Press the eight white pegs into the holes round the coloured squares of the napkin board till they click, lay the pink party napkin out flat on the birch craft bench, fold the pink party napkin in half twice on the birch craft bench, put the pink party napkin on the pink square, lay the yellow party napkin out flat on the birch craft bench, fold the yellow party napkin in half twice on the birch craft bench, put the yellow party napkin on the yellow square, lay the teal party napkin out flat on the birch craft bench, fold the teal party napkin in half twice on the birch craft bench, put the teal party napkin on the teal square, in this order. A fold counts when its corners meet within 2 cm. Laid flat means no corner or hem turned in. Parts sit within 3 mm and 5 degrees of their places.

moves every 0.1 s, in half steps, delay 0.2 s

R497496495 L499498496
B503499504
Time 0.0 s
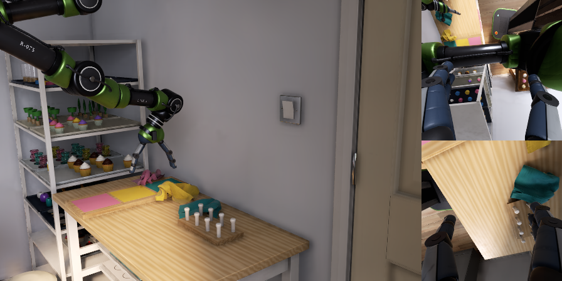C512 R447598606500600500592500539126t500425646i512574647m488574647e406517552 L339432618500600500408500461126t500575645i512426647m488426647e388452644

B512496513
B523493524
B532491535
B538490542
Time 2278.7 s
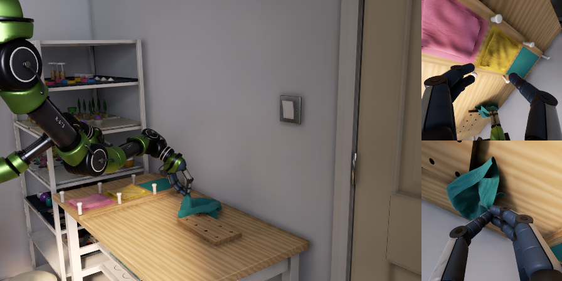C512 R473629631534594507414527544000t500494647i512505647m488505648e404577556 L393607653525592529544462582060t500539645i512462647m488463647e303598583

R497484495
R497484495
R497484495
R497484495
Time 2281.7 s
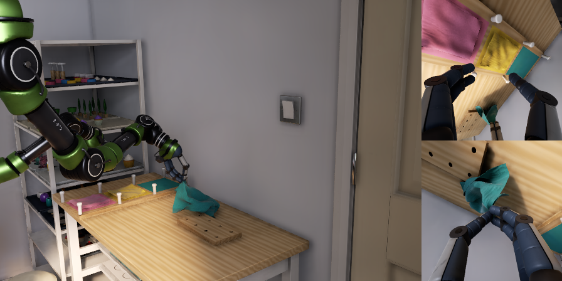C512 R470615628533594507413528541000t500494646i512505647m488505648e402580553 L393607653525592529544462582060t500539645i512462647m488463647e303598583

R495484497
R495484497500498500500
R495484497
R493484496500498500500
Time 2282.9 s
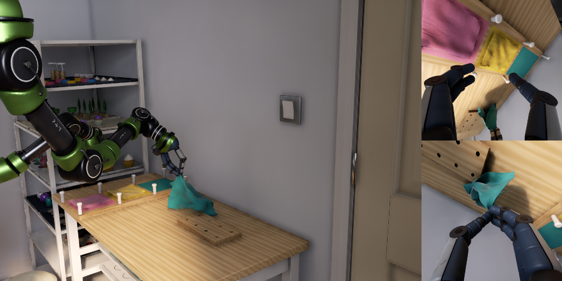C512 R467608627533594507412528539000t500494646i512505647m488505648e401581552 L393607653525592529544462582060t500539645i512462647m488463647e303598583

R491486494
R493486495500498500500
R493486495500498500500
R491486494498496500500
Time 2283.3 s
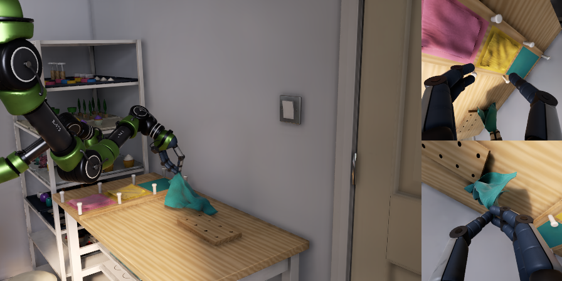C512 R466606627533594507412528538000t500494646i512505647m488505648e400581552 L393607653525592529544462582060t500539645i512462647m488463647e303598583

R491488494
R491488494
R491488494500498500500
R489488494498496500500
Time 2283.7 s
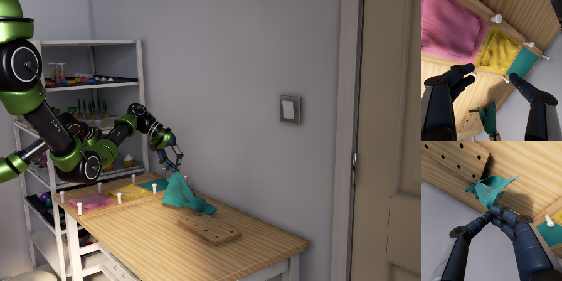C512 R465605626533594507411529536000t500494646i512505647m488505648e400581552 L393607653525592529544462582060t500539645i512462647m488463647e303598583

R489490494
R489488494498496498500
R489488492
R487490493498496500500
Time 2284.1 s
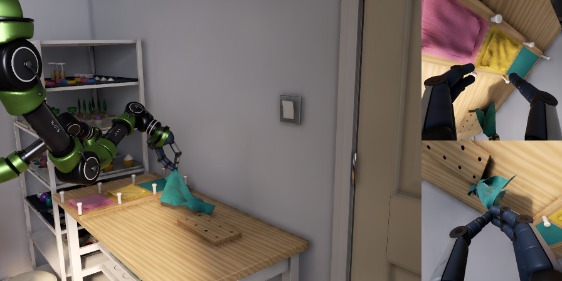C512 R463603625533594507411529534000t500494646i512505647m488505648e399582551 L393607653525592529544462582060t500539645i512462647m488463647e303598583

R487490493498496500500
R487490495
R489490494500496500500
R489490494500496500500
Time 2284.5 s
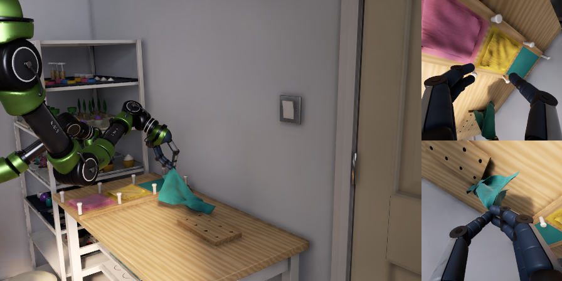C512 R461601625534594507410530532000t500494646i512505647m488505648e398583550 L393607653525592529544462582060t500539645i512462647m488463647e303598583

R489490494498496500500
R489490494
R489490494498496500500
R487488493
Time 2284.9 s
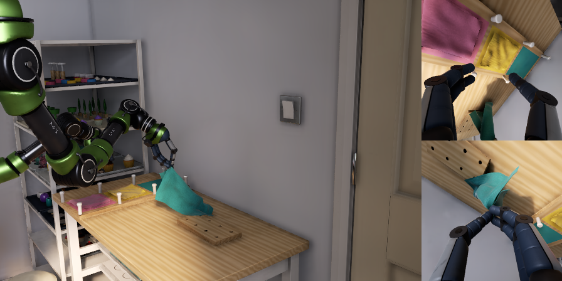C512 R459600624534594507410531530000t500494646i512505647m488505648e397583550 L393607653525592529544462582060t500539645i512462647m488463647e303598583

R487488493500496500500t500516492
R487490491498496500500
R487490491
R489490492498496498500
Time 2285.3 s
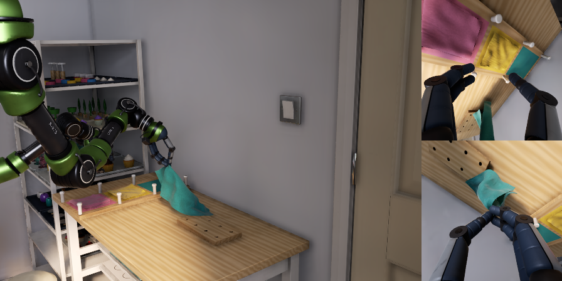C512 R457598623534594507409531528000t500494646i512505647m488505648e396584549 L393607653525592529544462582060t500539645i512462647m488463647e303598583

R489490494
R489492494
R487490493498498500500
R487490491498496500500
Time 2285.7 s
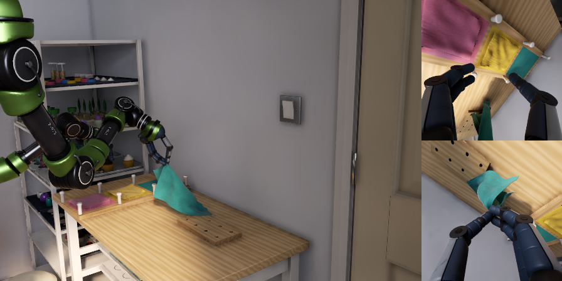C512 R456597622535594507409532526000t500494646i512505647m488505648e395585548 L393607653525592529544462582060t500539645i512462647m488463647e303598583

R487490491
R489490494498496500500
R489490494
R489490494498496500500
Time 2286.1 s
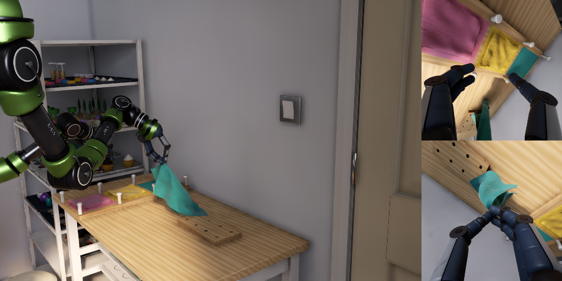C512 R454595621535594506408532524000t500494646i512505647m488505648e394585548 L393607653525592529544462582060t500539645i512462647m488463647e303598583

R487490493
R487490493500496500500
R487490493500496500500
R487490491498496500500
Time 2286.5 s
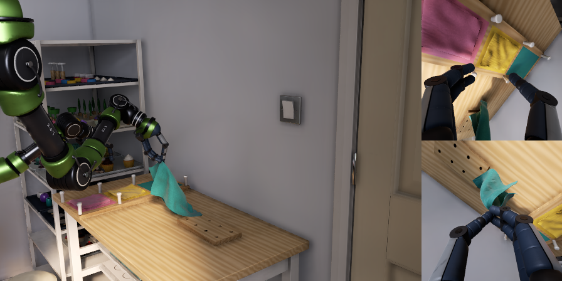C512 R452594621535594506408533522000t500494646i512505647m488505648e394586547 L393607653525592529544462582060t500539645i512462647m488463647e303598583

R487492493
R489492494498496498500
R491494496
hold
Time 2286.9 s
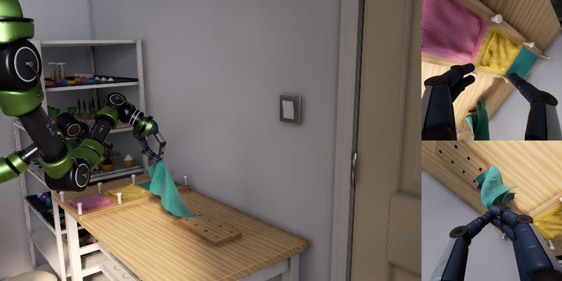C512 R450593620535594506408533519000t500494646i512505647m488505648e393586547 L393607653525592529544462582060t500539645i512462647m488463647e303598583

hold
hold
hold
hold
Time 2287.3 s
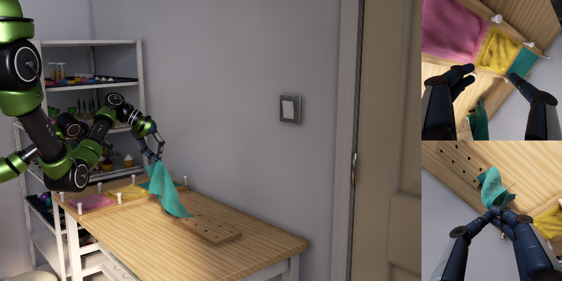C512 R449592620535593506408534518000t500494646i512505647m488505648e392586546 L393607653525592529544462582060t500539645i512462647m488463647e303598583

hold
hold
hold
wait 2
R500496498
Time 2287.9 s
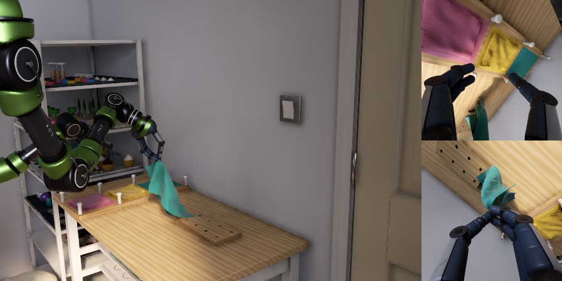C512 R449592620535593506408534518000t500494646i512505647m488505648e392586546 L393607653525592529544462582060t500539645i512462647m488463647e303598583

hold
L500496498
R499496496
L500494498
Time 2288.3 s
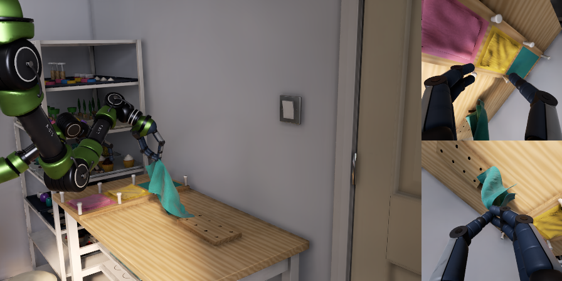C512 R449592620535593506408534518000t500494646i512505647m488505648e392586546 L393607653525592529544462582060t500539645i512462647m488463647e303598583

R498494498
L498494498
R500494498e502492500 L498494498e500494500
R498494498e500492500 L498494498e500492500
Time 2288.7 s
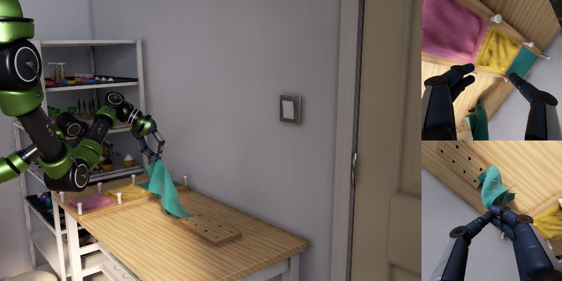C512 R449591620535593506408534518000t500494646i512505647m488505648e392586546 L393607653525592529544462582060t500539645i512462647m488463647e304598583

R498494498e500492500 L498494498e500492500
R498494498e502494500 L498494498e500494500
R500494498e502494500 L498494498e502494500
R500492498e502492500 L500492498e502494500
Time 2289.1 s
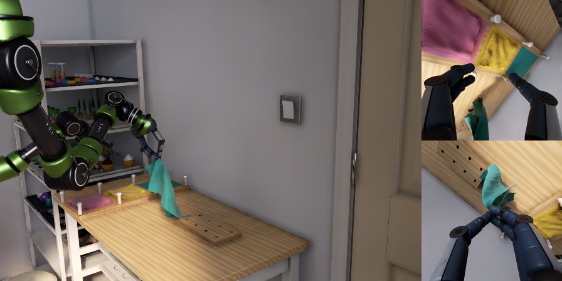C512 R449591620535593506408534518000t500494646i512505647m488505648e392585546 L393606653525592529544462582060t500539645i512462647m488463647e303597583

R501492496e502492500 L500492498e502494500
R499492496e502492500 L500492498e502494500
R499492496e502492500 L498492498e502494500
R498492498e502492502 L498492498e502494500
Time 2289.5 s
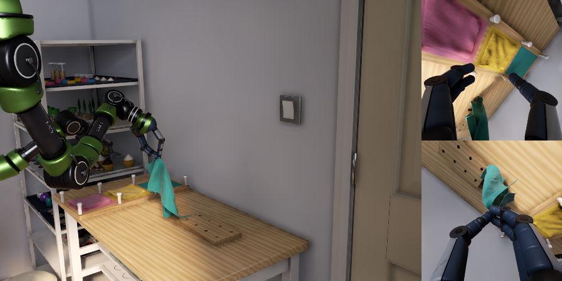C512 R449590620535593506408534518000t500494646i512505647m488505648e392584546 L393605654525592529544462582060t500539645i512462647m488463647e303596583

R498490498e502492502 L498490498e502492500
R498490498e502490502 L498490498e502492500
R498490498e502490502 L501490496e502492500
R498490498e502490500 L501490496e502492500
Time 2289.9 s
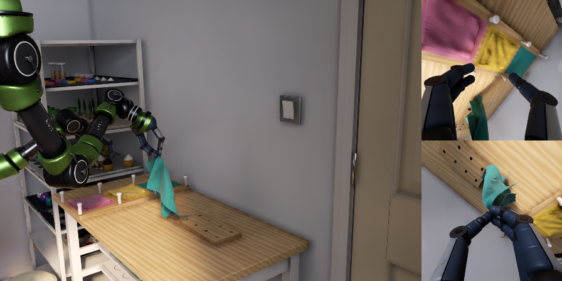C512 R449588620535593506408534518000t500494646i512505647m488505648e392583546 L393604654525592529544462582060t500539645i512462647m488463647e303595583

R500490498e502490500 L500490498e502490500
R500490498e502490500 L498490498e502490500
R500490498e502490500 L498488498e502490500
R498488498e502490502 L498488498e502490500
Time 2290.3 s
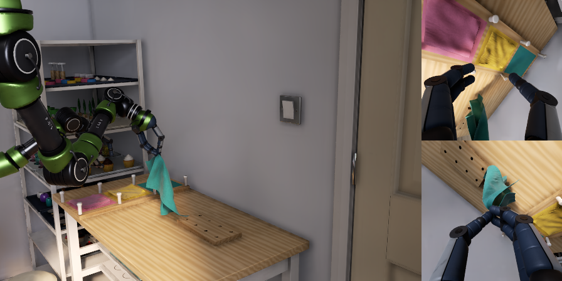C512 R449587620535593506408534518000t500494646i512505647m488505648e392582546 L393602653525592529544462582060t500539645i512462647m488463647e303594583

R498488498e502488502 L498488498e502490500
R498488498e502488500 L500488498e502490500
R498488498e502488500 L500488498e502490500
R499488496e502488500 L500488498e502490500
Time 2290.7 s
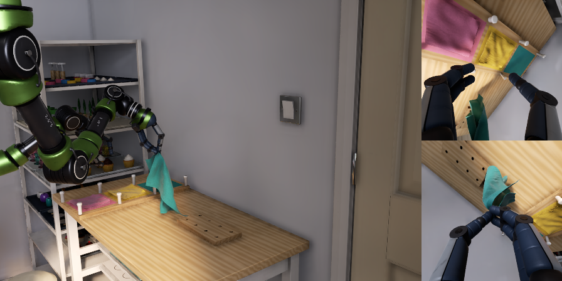C512 R449585620535593506408534518000t500494646i512505647m488505648e392580546 L393601653525592529544462582060t500539645i512462647m488463647e303592583

R499488496e502488500 L498488498e502488500
R500486498e502488500 L498486498e502488500
R500486498e502486502 L498486498e502488500
R500486498e502486502 L498486498e502488500
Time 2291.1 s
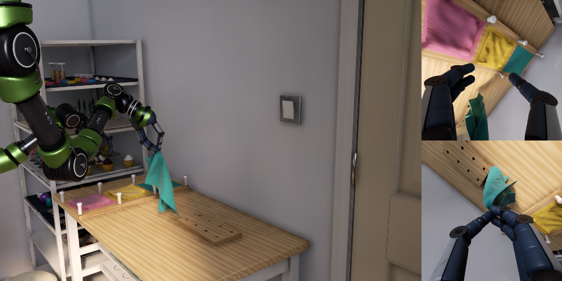C512 R449583620535593506408534518000t500494646i512505647m488505648e392578546 L393599653525592529544462582060t500539645i512462647m488463647e303590583

R498486498e502488500 L498486498e502488500
R498486498e502488500 L498486498e502488500
R498486498e502486500 L501486496e502488500
R498486498e502486500 L501486496e502488500
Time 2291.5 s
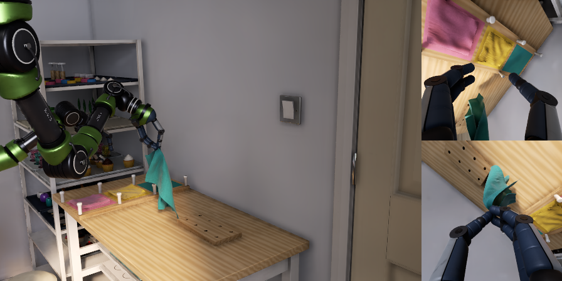C512 R449581620535593506408534518000t500494646i512505647m488505648e392576546 L393597654525592529544462582060t500539645i512462647m488463647e303588583

R498486498e502486500 L500486498e502486500
R499486496e502486500 L498486498e502488500
R499486496e502486500 L498486498e502486500
R501486496e502486500 L498486498e502486500
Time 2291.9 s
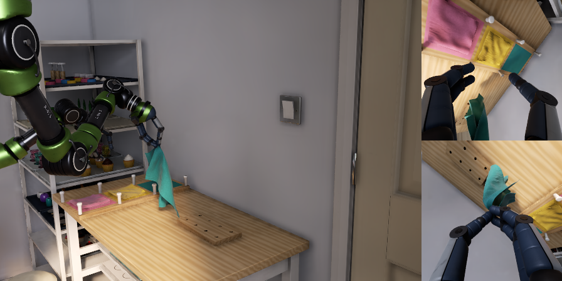C512 R449579620535593506408534518000t500494646i512505647m488505648e392574546 L393595653525592529544462582060t500539645i512462647m488463647e303586583

R500484498e502484502 L498484498e502486500
R500484498e502484502 L498484498e502486500
R498484498e502484502 L498484498e502486500
R498484498e502486502 L500484498e502486500
